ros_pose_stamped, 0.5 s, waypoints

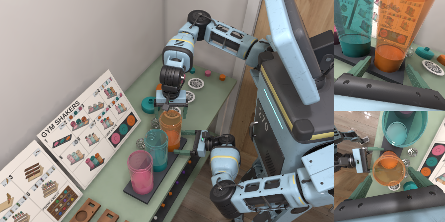R 401 -195 204, 0 0 -100, 99 -11 0, 100. L 363 -179 40, 91 -34 -23, -35 -94 0, 96. Base. Camera 500 602 1106, -7 -67 -74, -99 11 0
right_pose: {position: {x: 0.4010, y: -0.1950, z: 0.2038}, orientation: {x: -0.744, y: -0.668, z: -0.001, w: 0.001}}
right_gripper: {position: 0.0999}
left_pose: {position: {x: 0.3632, y: -0.1792, z: 0.0400}, orientation: {x: 0.772, y: -0.137, z: 0.610, w: 0.111}}
left_gripper: {position: 0.0962}
base: {forward: 0.0000, left: 0.0000, turn_left: 0.000}

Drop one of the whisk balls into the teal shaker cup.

right_pose: {position: {x: 0.3931, y: -0.2568, z: 0.2283}, orientation: {x: -0.693, y: -0.721, z: 0.000, w: -0.003}}
left_pose: {position: {x: 0.3071, y: -0.1061, z: 0.0536}, orientation: {x: 0.766, y: -0.158, z: 0.610, w: 0.127}}
base: {forward: -0.0001, left: -0.0001, turn_left: 0.000}
